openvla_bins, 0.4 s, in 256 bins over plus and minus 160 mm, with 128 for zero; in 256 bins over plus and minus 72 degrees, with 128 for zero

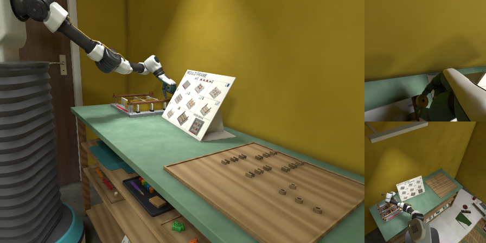R -78 -149 1450, -5 96 27, 99 9 -14, 10, tips 15 29 124, 15 64 125, 6 44 66, -9 40 59, -21 40 53. Base. Camera 1126, 5 -96 -27

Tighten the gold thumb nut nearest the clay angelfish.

128 128 128 126 142 132 0 128 128 128 128 128 128 128 128 127 127 129 128 128 128 127 128 128 128
